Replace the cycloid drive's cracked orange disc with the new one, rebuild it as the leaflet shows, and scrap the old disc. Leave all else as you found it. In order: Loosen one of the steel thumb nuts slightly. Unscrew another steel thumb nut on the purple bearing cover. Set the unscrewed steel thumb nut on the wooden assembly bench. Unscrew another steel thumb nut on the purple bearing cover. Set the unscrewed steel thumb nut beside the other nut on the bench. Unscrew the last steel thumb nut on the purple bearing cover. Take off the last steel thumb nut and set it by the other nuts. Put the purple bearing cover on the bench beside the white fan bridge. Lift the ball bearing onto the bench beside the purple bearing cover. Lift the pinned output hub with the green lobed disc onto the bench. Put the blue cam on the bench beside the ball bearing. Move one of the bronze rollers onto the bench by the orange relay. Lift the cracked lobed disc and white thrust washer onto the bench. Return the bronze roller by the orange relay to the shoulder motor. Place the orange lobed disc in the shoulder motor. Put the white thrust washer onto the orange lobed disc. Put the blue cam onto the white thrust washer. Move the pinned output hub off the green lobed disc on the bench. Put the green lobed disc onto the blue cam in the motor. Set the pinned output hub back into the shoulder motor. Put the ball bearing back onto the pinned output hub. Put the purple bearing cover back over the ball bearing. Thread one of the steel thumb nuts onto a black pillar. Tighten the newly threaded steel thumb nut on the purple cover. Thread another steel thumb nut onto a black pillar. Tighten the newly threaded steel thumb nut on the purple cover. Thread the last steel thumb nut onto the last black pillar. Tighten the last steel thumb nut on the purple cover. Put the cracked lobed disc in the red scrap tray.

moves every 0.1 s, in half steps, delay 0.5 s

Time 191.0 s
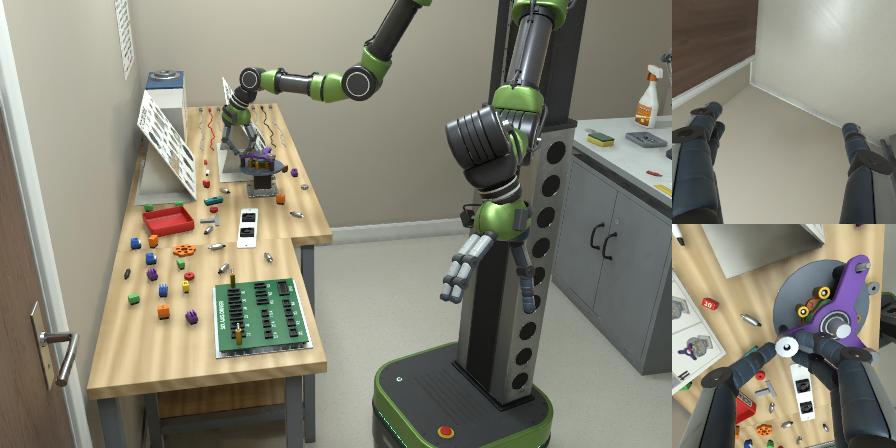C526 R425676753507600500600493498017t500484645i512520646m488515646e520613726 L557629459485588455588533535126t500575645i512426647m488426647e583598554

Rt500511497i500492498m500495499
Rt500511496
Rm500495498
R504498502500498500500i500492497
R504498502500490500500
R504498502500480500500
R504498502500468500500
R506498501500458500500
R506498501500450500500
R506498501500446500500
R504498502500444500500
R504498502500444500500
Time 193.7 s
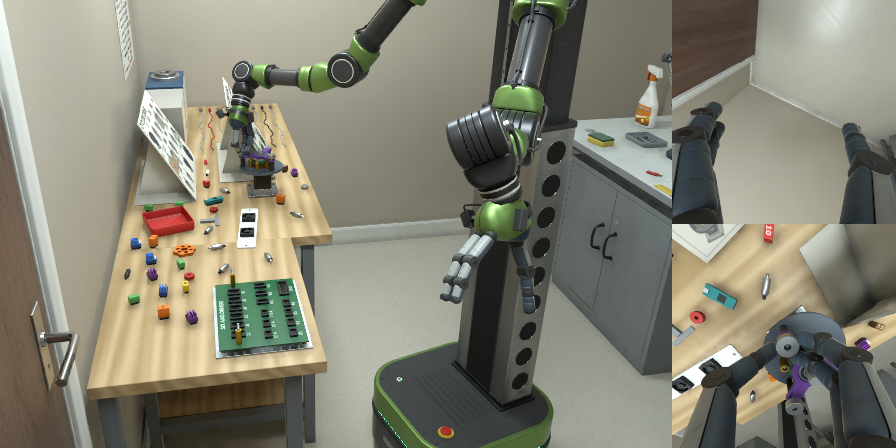C526 R426676753502600507531493595015t500485645i512521646m488514646e509605733 L557629459485588455588533535126t500575645i512426647m488426647e583598554

R500498500500446500500
R500498500500446500500
R499498498500444500500
R499498498500444500500
R499498498500444500500
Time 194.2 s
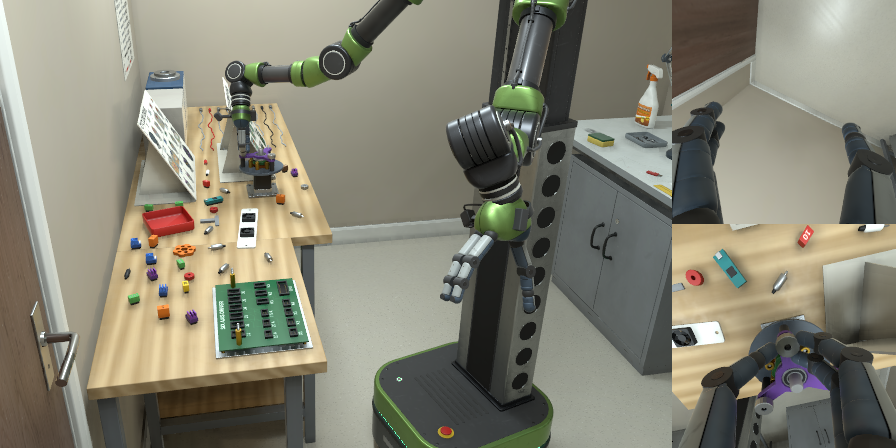C526 R427676753500600507488493599015t500485645i512521646m488514646e503599735 L557629459485588455588533535126t500575645i512426647m488426647e583598554

R499498498500444500500
R499498498500444500500
R501498497500444500500
R501498497500444500500
R501498497500444500500
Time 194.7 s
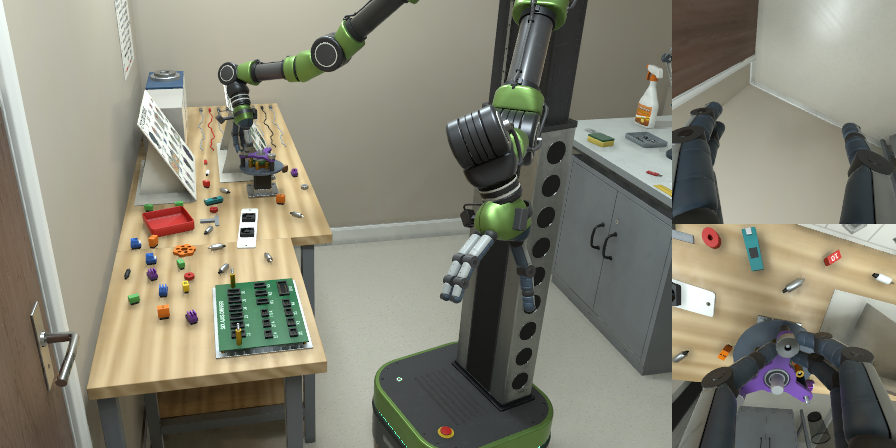C526 R427676754497600506449493586015t500485645i512521646m488515646e497594736 L557629459485588455588533535126t500575645i512426647m488426647e583598554

R501498497500444500500t500508497m500493498
R501498497500444500500
R501498497500444500500
R502498496500444500500
R502498496500444500500
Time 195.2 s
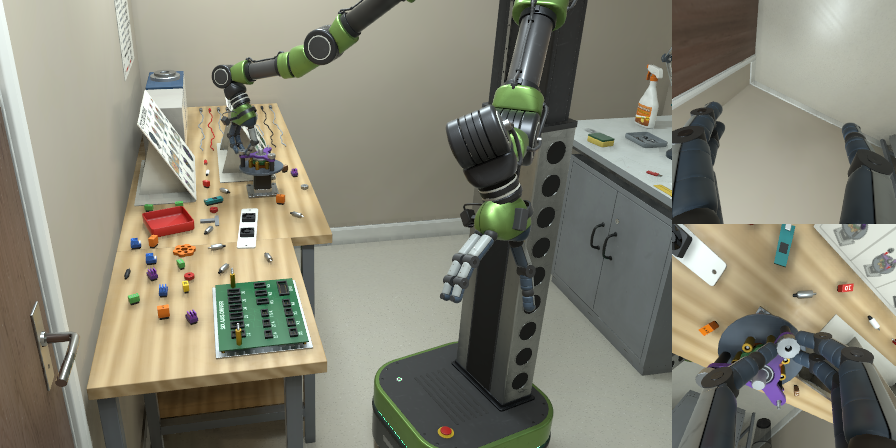C526 R427676754494600504418493557016t500486644i512520646m488516646e492589735 L557629459485588454588533535126t500575645i512426647m488426647e583598554

R502498496500444500500
R502498496500444500500
R502498496500442500500
R501498494500442500500
R503498493500444500500
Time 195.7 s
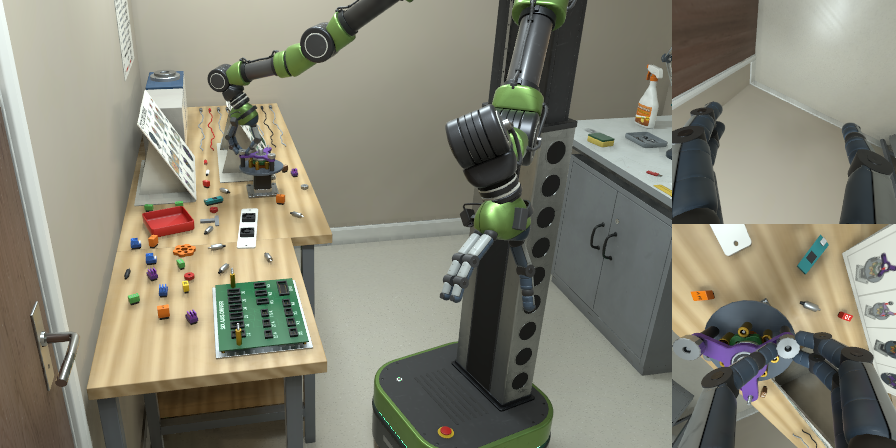C526 R427676755494600501402493518016t500485644i512520646m488516646e490588734 L557629459485588454588533535126t500575645i512426647m488426647e583598554

R503498493500444500500
R503498493501444502500
R503498493501444502500
R503500493500444500500
R504500495500444500500
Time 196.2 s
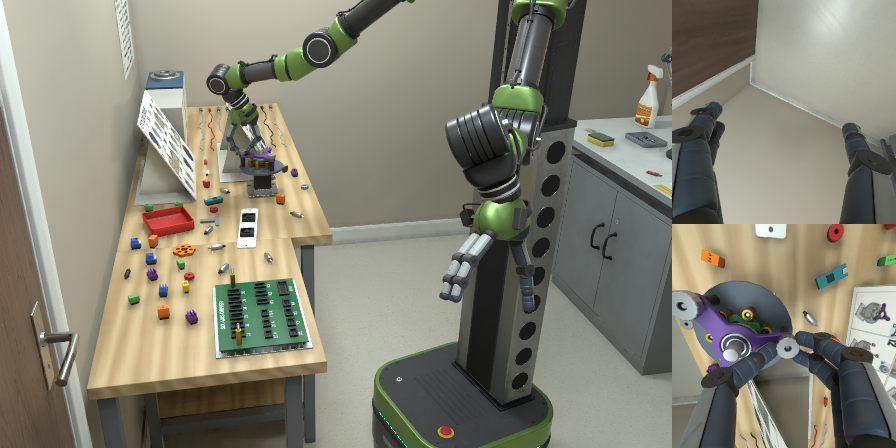C526 R426676755494600498403494475016t500485645i512520646m488516646e492591730 L556629459485588454588533535126t500575645i512426647m488426647e583598554

R504498495500444500500
R504498495500444500500
R504498495500444500500
R505500494500444500500
R505500494500444500500
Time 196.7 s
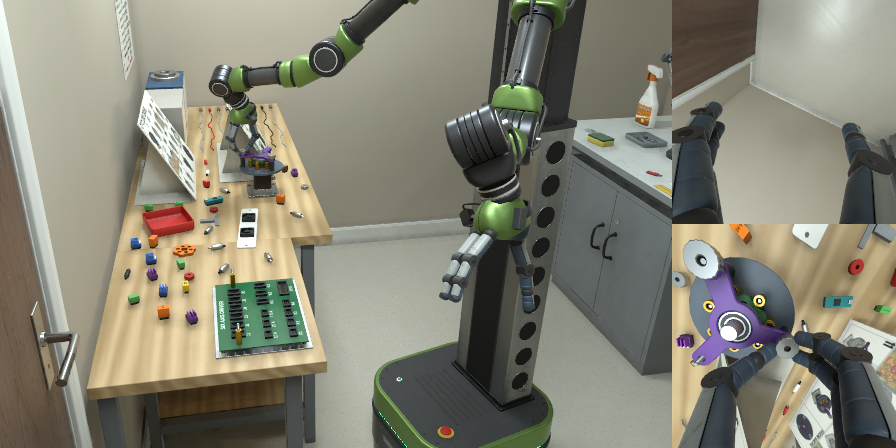C526 R426676755495600496422493438016t500485645i512519645m488515646e497596727 L556629459485588454588533535126t500575645i512426647m488426647e583598554

R505500494500444500500
R504500495500444500500
R504500495498444501500
R504500495498444501500
R504500495500444500500t500510497i500492498
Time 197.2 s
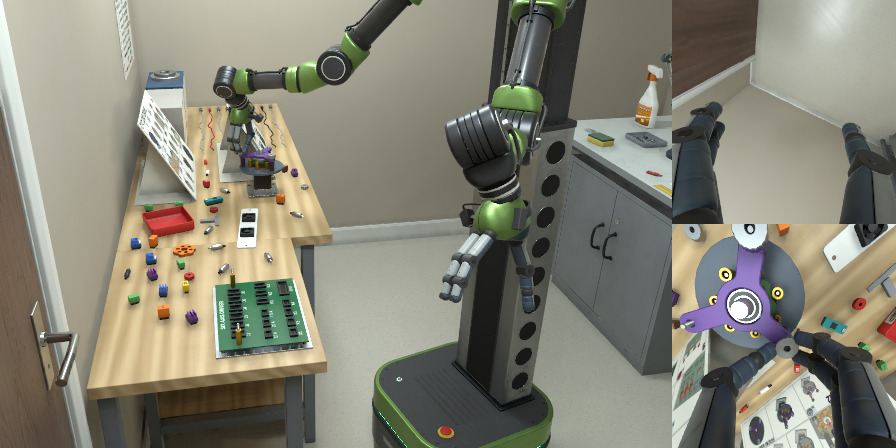C526 R425676755497600494455493411016t500484645i512519645m488515646e502602725 L556629459485588454588533535126t500575645i512426647m488426647e583599554

R505500497500444500500
R507500495500444500500
R505500497500444500500
R505500497500444500500
R505500497498444501500
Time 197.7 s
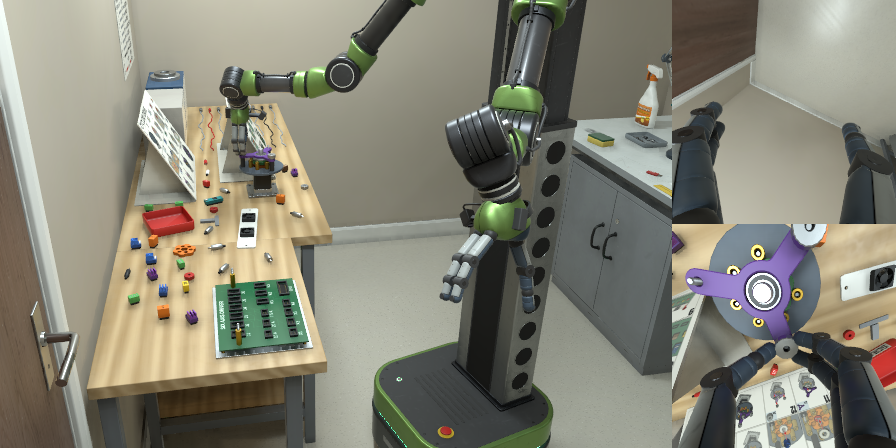C526 R425676755500600493496493400016t500484645i512518645m488515646e508606723 L556629459485588454588533535126t500575645i512426647m488426647e583599554

R506500498498444501500
R506500498498444501500
R506500498500446500500
R506500498500450500500
R506500498500458500500t500512496m500496499
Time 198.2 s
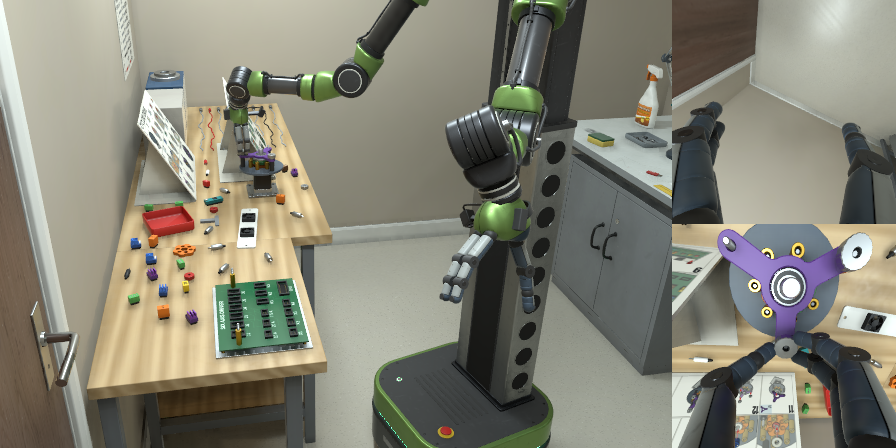C526 R425676755503600494538493408016t500483645i512518646m488514646e514610723 L556629459485588455588533535126t500575645i512426647m488426647e583599554

R506500498498468501500
R504500499498478501500
hold
hold
hold
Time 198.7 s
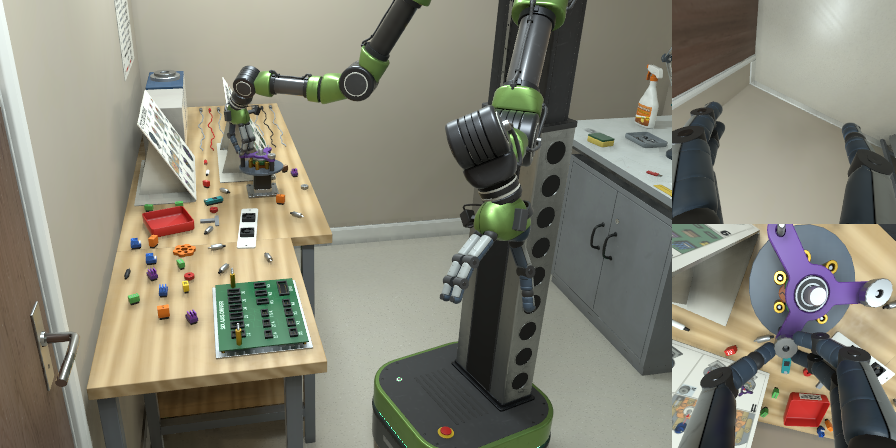C526 R425676754505600496572493431016t500483645i512518646m488514646e518612723 L556629459485588455588533535126t500575645i512426647m488426647e583599554

hold
hold
hold
hold
hold
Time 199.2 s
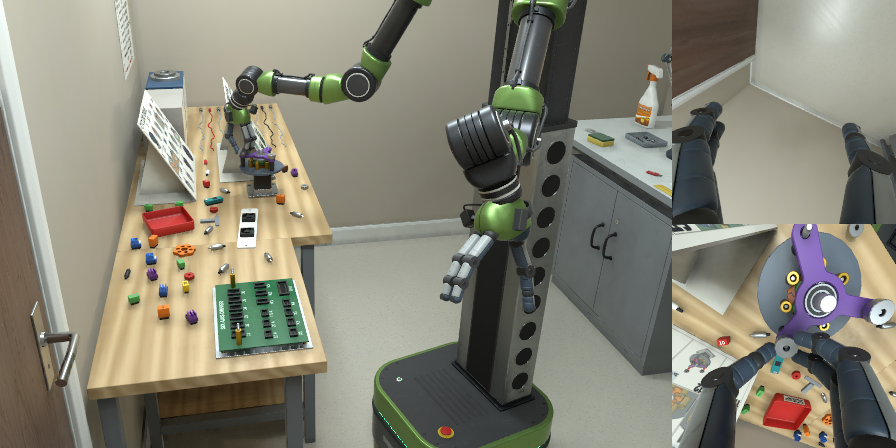C526 R424676754505600496582493444016t500484645i512518646m488515647e519613723 L556629459485588455588533535126t500575645i512426647m488426647e583599554

Rt500509497i500494498m500496499
Rt500503499i500498499m500499499
Rt500499500i500501500m500501500
Rt500498500i500502500m500502500
Rt500497500i500503500m500504500
Rt500497500i500504500m500505500
Rt500492500i500506501m500509500
Ri500503500m500507500
Rt500496500
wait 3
Ri500500501
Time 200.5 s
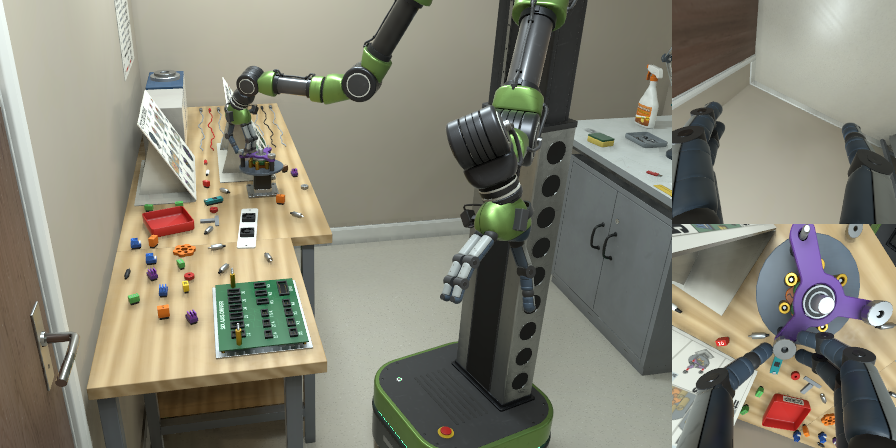C526 R425676754506600496582493444027t500478646i512523646m488521647e520613723 L557629459485588455588533535126t500575645i512426647m488426647e583598554

hold
hold
R500500500
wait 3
R504498502500508500500
R504498502500516500500
R504498502500532500500
R504498502500544500500
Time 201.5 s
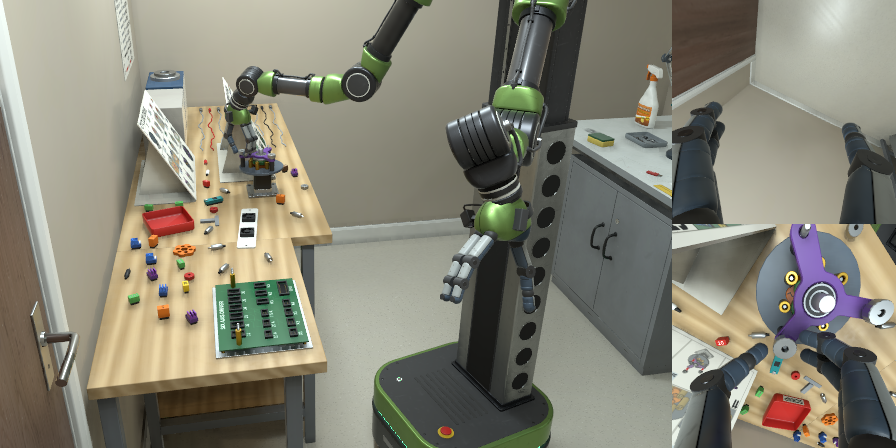C526 R425676754506600496582493444035t500474646i512525647m488525647e519613723 L557629459485588455588533535126t500575645i512426647m488426647e583598554

R502498503500562500500
R502498503500574500500
R502500503500586500500
R502500503502590499500
R505500504502594499500
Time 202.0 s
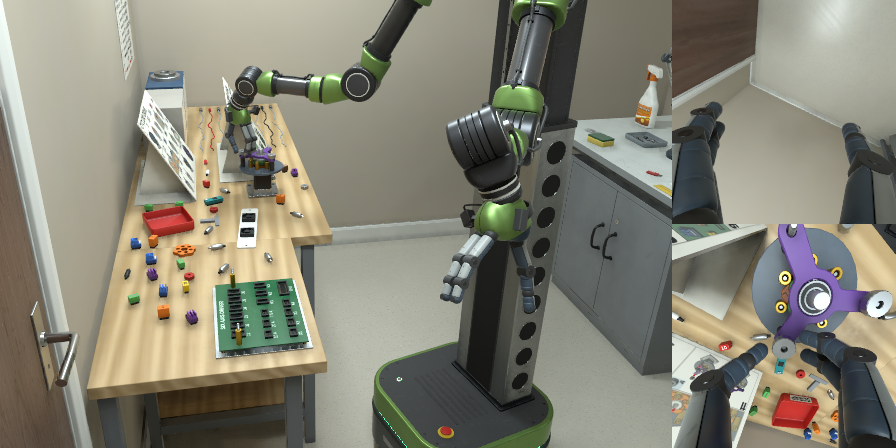C526 R425676754505600495574493434034t500474646i512525647m488525647e519613723 L557629459485588455588533535126t500575645i512426647m488426647e583598554

R504498502502594499500
R504498502500594500500
R503498501500594500500
R504498499500594500500
R504496499499594498500
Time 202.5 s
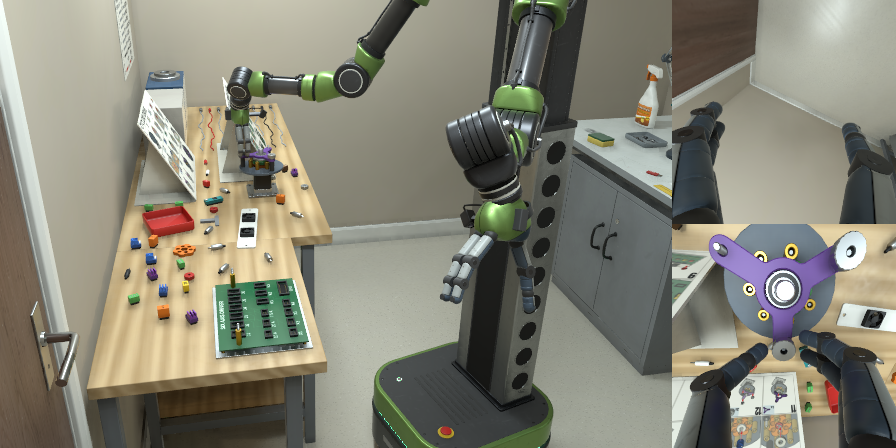C526 R425676754501600493523493403034t500474646i512525647m488525647e514610723 L557629459485588455588533535126t500575645i512426647m488426647e583598554

R504498499499594498500
R504498499499594498500
R506498501500594500500
R508498497499594498500
R510500490499594498500t500503499
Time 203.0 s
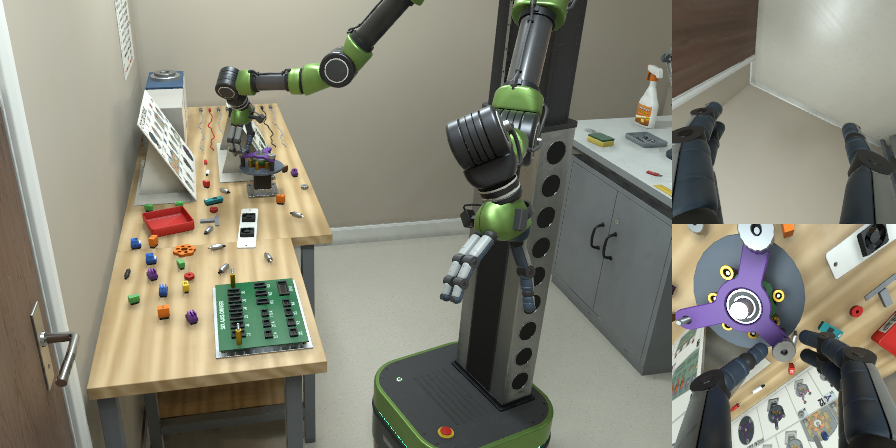C526 R426676754496600494452493413034t500474646i512525647m488525647e503603724 L557629459485588455588533535126t500575645i512426647m488426647e583598554

R512498482496596498500
R515498475494596499500
R512498468493596500500
R509498460493596500500
R505498472497600499500
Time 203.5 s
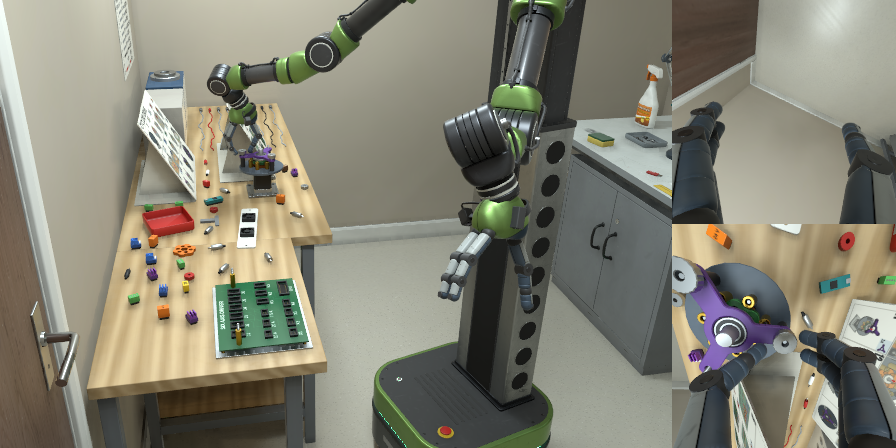C526 R425676757492600499406493467036t500472646i512525647m488525647e494593729 L556628460485588454588533535126t500575645i512426647m488426647e583599554

R503498491498598501500t500498501
R499500503497596502500
R500502507497596502500m500498500
R502500506498596501500t500499500m500497500
R503498501498596501500m500499500
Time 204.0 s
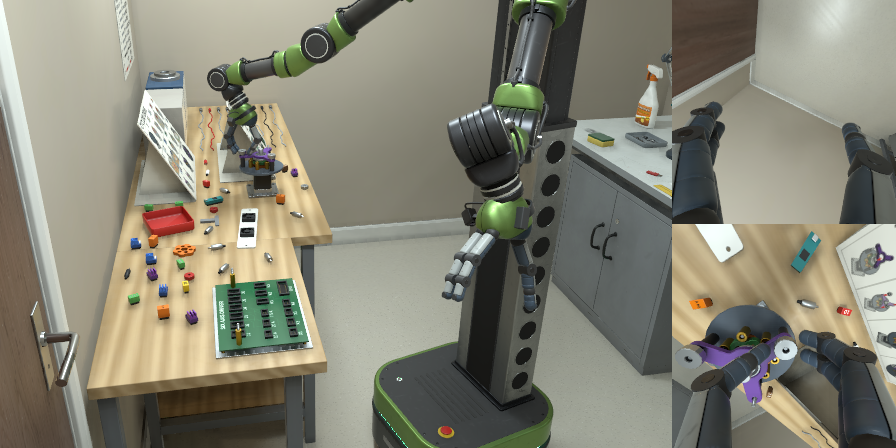C526 R426676754494600503405493531032t500476645i512525647m488525647e490588733 L557629459485588454587533535126t500575645i512426647m488426647e583598554

R502498496500594500500
R501498494500594500500
R499498496501594502500
R500498500499594503500
R499500503499594503500
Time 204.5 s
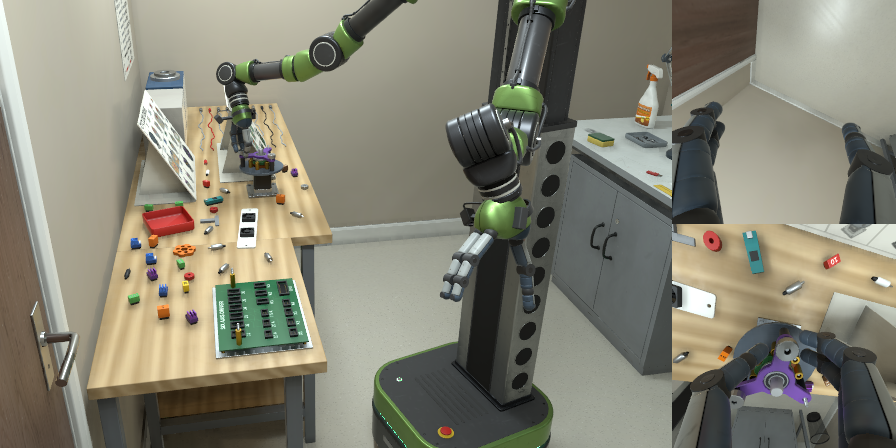C526 R426676754498600507458493591034t500474646i512525647m488525647e497594736 L557628459485588454588533535126t500575645i512426647m488426647e583599554

R501500504498594501500
R499500503500594500500
R500500500500594500500
R500500500501594502500
R501500502501590502500
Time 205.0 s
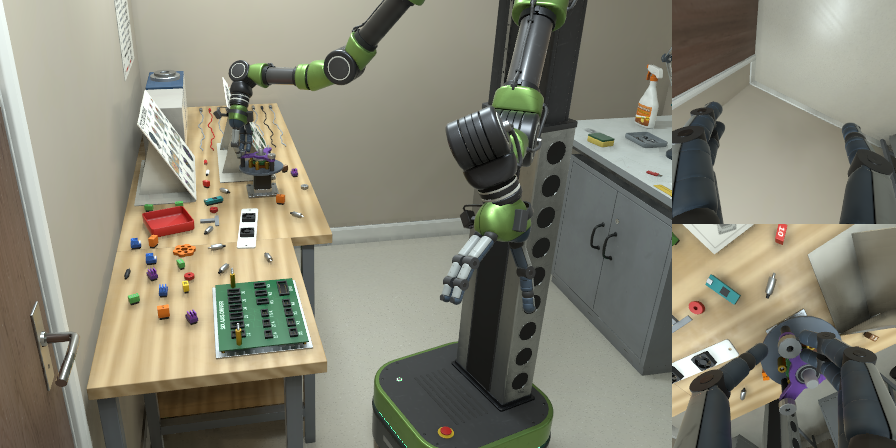C526 R425676753502600507530493595034t500474645i512525647m488525647e507603734 L557629458485588455588533535126t500575645i512426647m488426647e583598554

R501498502501586502500
R499498503501574502500
R499498503501562502500
R499498503500546500500
R501498502500530500500
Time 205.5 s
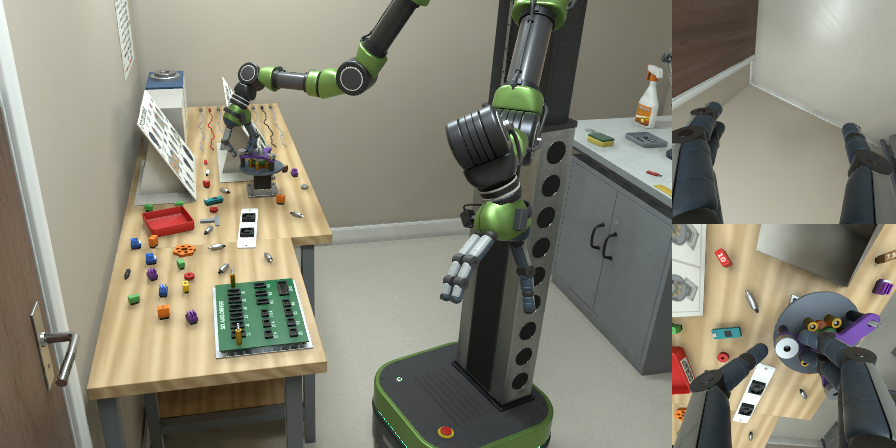C526 R425676753507600503586493550034t500474645i512525647m488525647e516610729 L557629459485588455588533535126t500575645i512426647m488426647e583598554

R501500502500516500500
R503500501
hold
hold
hold
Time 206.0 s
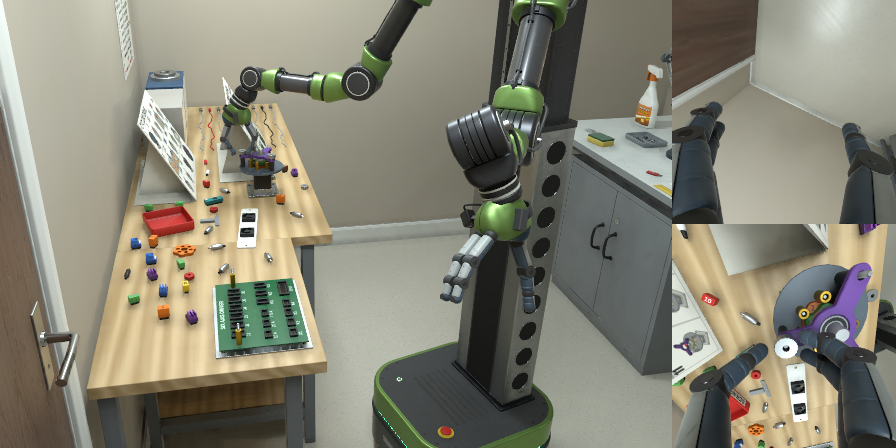C526 R425676754507600500600493502034t500474645i512525647m488525647e520613726 L557629459485588455588533535126t500575645i512426647m488426647e583598554

Rt500505500i500494500m500494500
hold
Rt500505500i500494500m500494500
Rt500505500i500494500m500494500
Rt500505500i500499499m500494500
Rt500505500m500494500
Rt500500499m500494500
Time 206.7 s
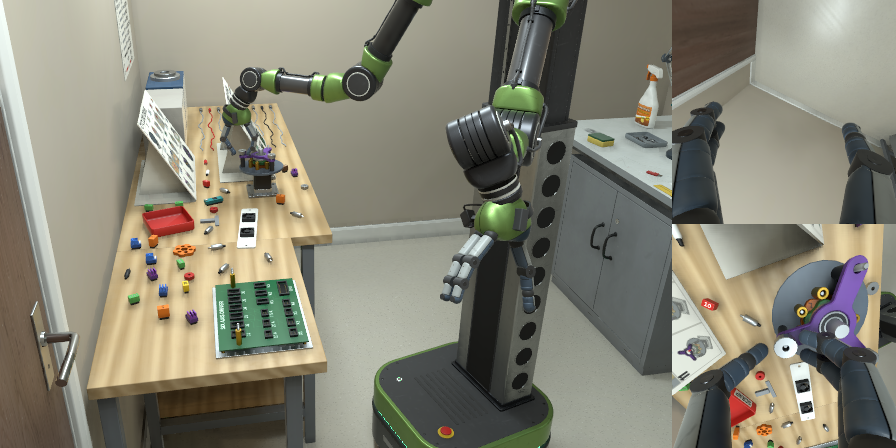C526 R425676753507600500600493498032t500475645i512524647m488524647e520613726 L557629459485588455588533535126t500575645i512426647m488426647e583598554

Rt500502499i500497499m500498499
Rt500506498i500493499m500496498
R501498502t500509497i500492498m500495497
hold
Rt500507498
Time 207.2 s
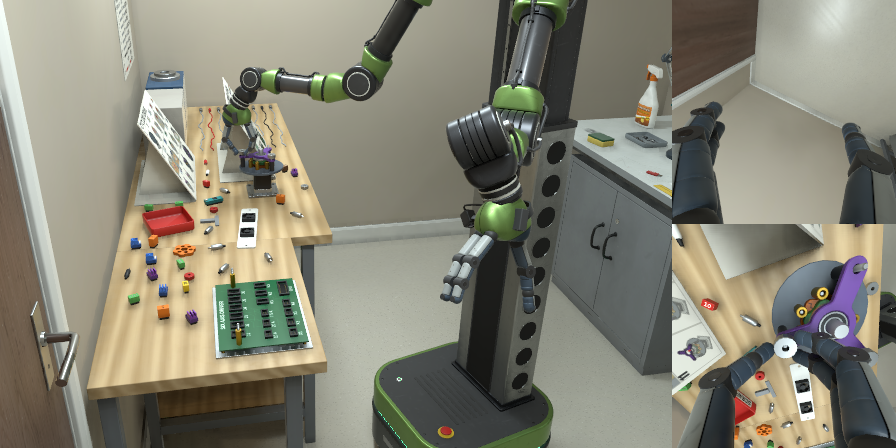C526 R425676753507600500600493498019t500481646i512520647m488515647e520613726 L557629459485588455588533535126t500575645i512426647m488426647e583598554

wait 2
R503498501500494500500
R503498501500486500500
R503498501500472500500
R504498499500462500500
R503498498500454500500
R503498498500448500500
R503498501498446501500
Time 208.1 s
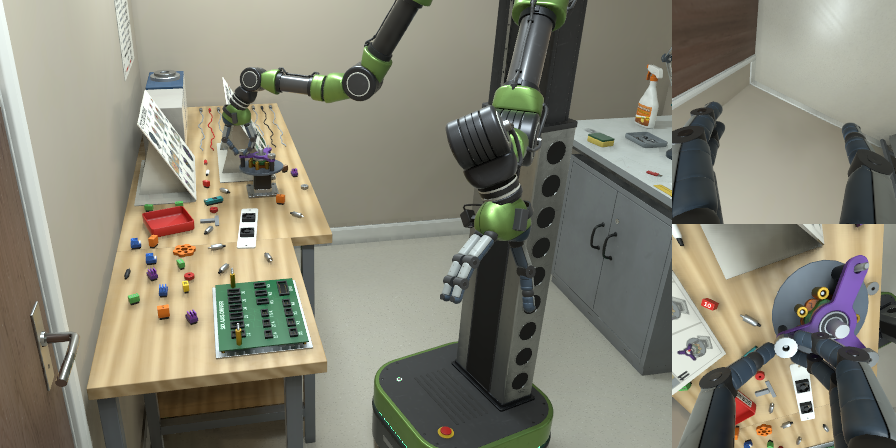C526 R425676753507600500600493499017t500483645i512519647m488514646e520613726 L557629459485588455588533535126t500575645i512426647m488426647e583598554

R503498501498446501500
R503498501498446501500
R502498499500444500500
R502498499500444500500
R502498499500446500500
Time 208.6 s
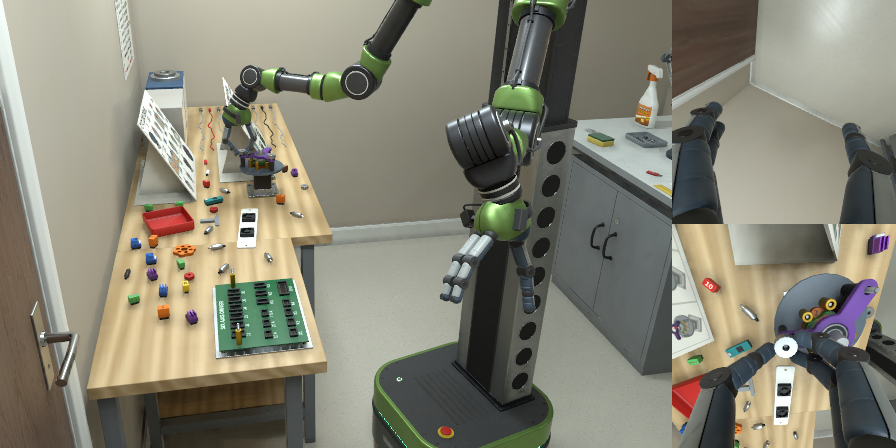C526 R425676753507600503596493527016t500483645i512519647m488513646e519612727 L557629459485588455588533535126t500575645i512426647m488426647e583598554

R502498499500446500500t500507498i500490497m500495499
R503498501499446498500t500508497i500489496m500494498
R500498500499446498500t500509497i500488496m500493498
R502498499499446498500
R502498499498444501500
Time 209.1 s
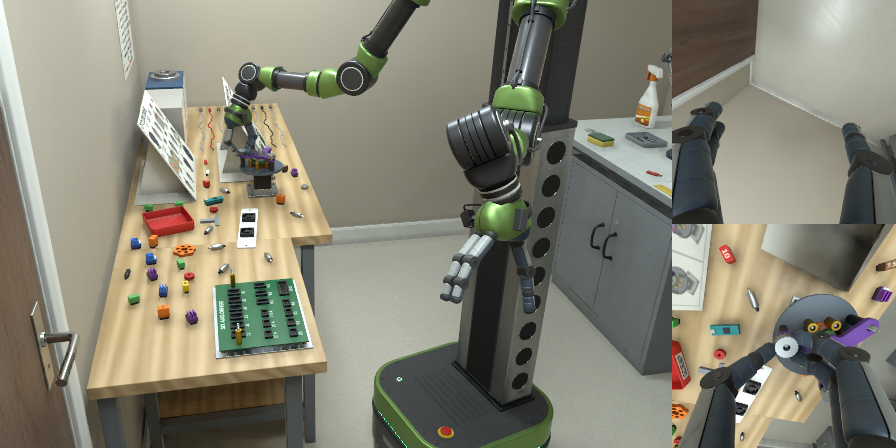C526 R426676753505600505576493565016t500483645i512520647m488513646e516610730 L557629459485588455588533535126t500575645i512426647m488426647e583598554

R502498499498444501500i500487496
R500498500500446500500
R502498499500446500500
R500498500500446500500
R499498498500444500500
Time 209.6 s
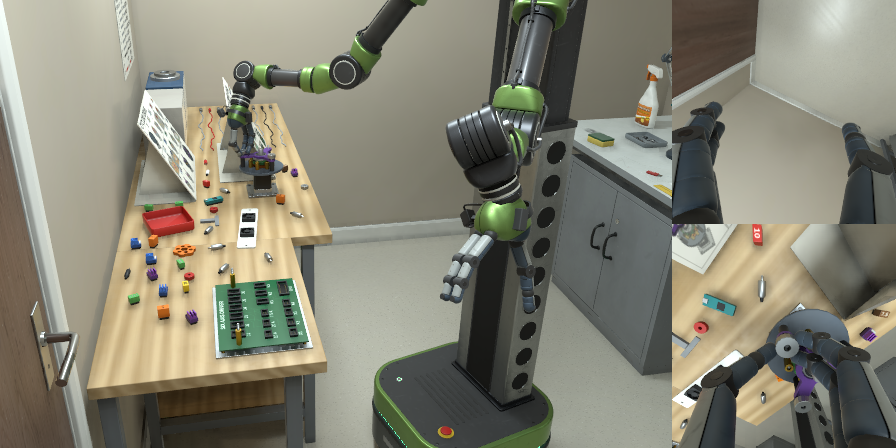C526 R426676753503600507543493590015t500484645i512520647m488514646e511606733 L557629459485588455588533535126t500575645i512426647m488426647e583598554

R499498498500444500500
R499498498500444500500
R499498498500446500500
R501496497500446500500
R501498497500444500500
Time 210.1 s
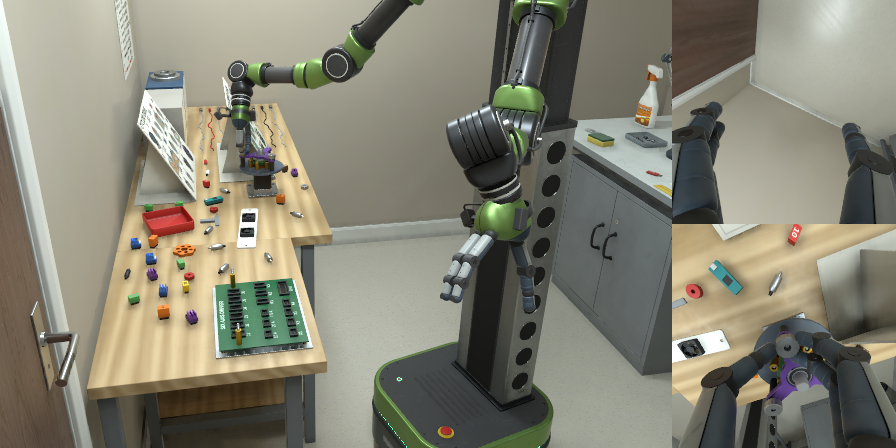C526 R426676753500600507502493600015t500485645i512520647m488514647e505601735 L557629459485588455588533535126t500575645i512426647m488426647e583598554

R501496497500444500500
R501498497502444499500
R499498496502444499500
R501498494500444500500
R501498494500444500500
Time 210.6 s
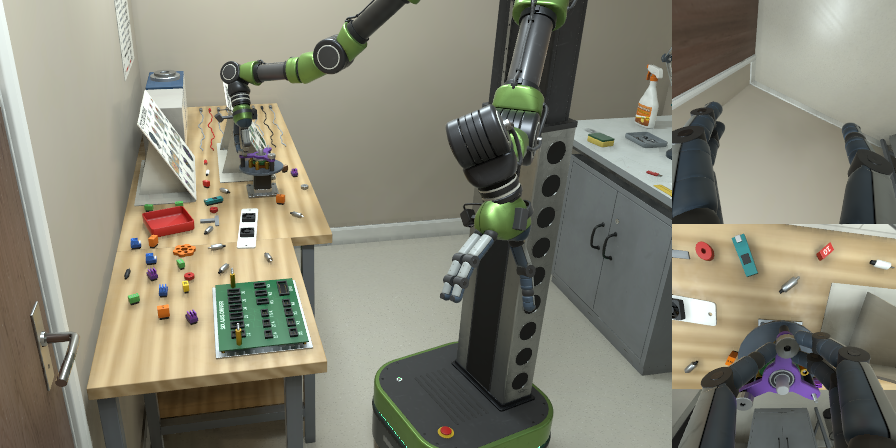C526 R427676754497600506460493592015t500485645i512520647m488514647e499596736 L557629459485588454588533535126t500575645i512426647m488426647e583598554

R501498494500444500500
R502498496502444499500t500508497i500491497m500491497
R502498496500444500500
R502498496500444500500
R502498496500444500500
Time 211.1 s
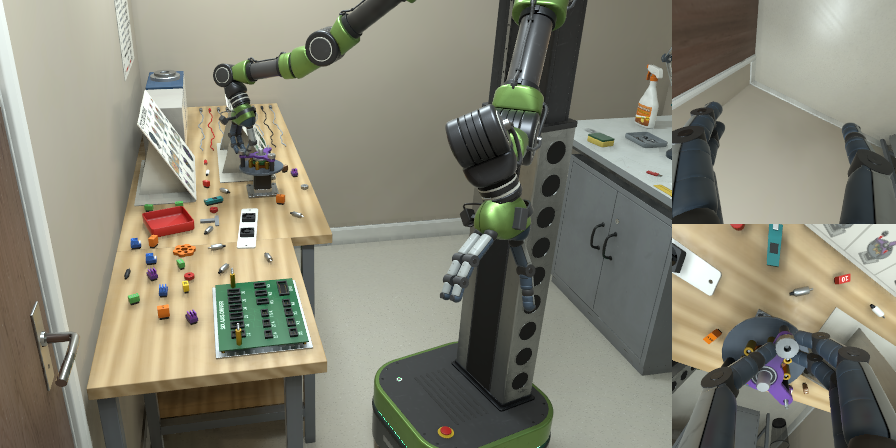C526 R427676754495600504426493567015t500484645i512519647m488514647e493590736 L557629459485588454588533535126t500575645i512426647m488426647e583598554

R502498496503444501500
R502498496503444501500
R502498496501444502500
R502498496500444500500
R502498496500444500500
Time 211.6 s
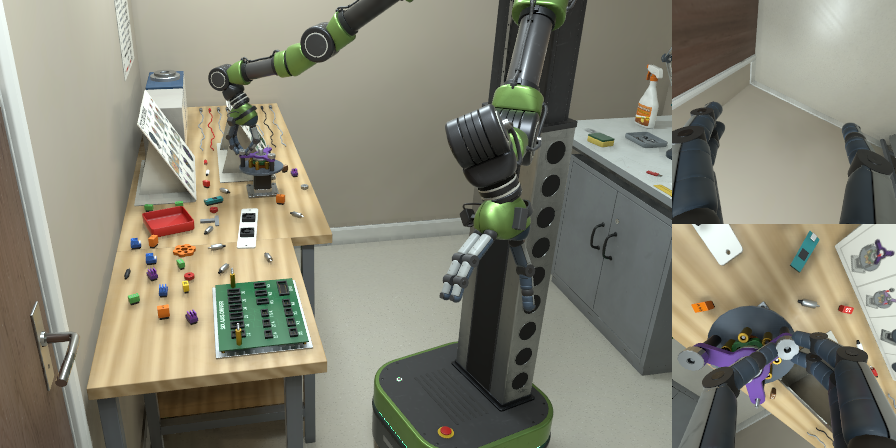C526 R426676754493600501405493530012t500486644i512517646m488513646e490587734 L556629459485588454588533535126t500575645i512426647m488426647e583598554

R502498496502444499500
R504498495503444501500
R504498495501444502500
R504498495501444502500
R504498495500446500500
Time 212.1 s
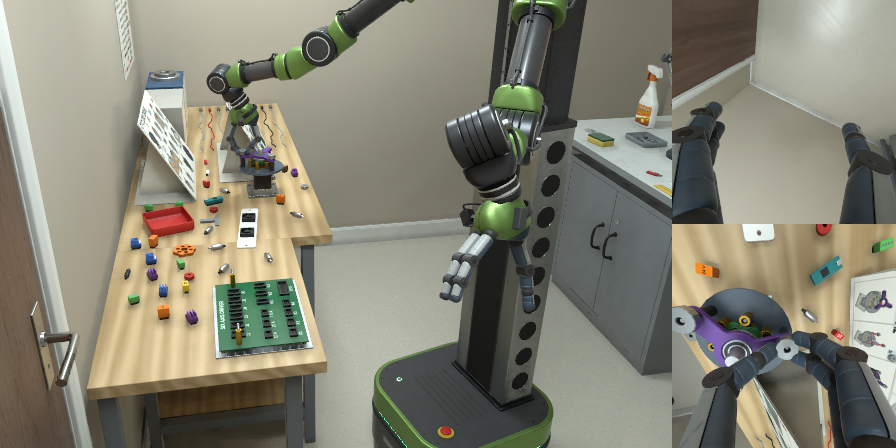C526 R426676755493600499401493488012t500486645i512517646m488513646e492590731 L556629459485588454588533535126t500575645i512426647m488426647e583598554

R503498493500446500500
R503498493500444500500
R504498495501444502500
R504498495501444502500i500494498m500494497
R504498495501444502500
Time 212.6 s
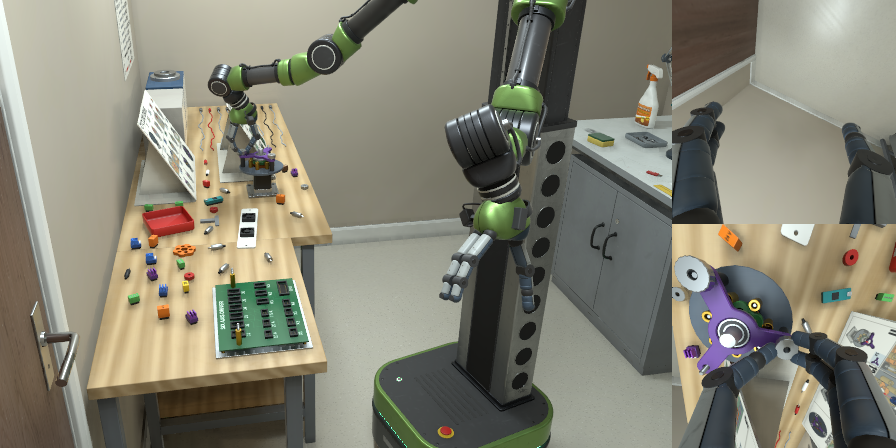C526 R426676755494600496415493448012t500485645i512516646m488512646e495595728 L556629459485588454588533535126t500575645i512426647m488426647e583598554

R504498495501444502500
R504500495501444502500
R504500495501444502500
R504498495500444500500
R504500495500444500500
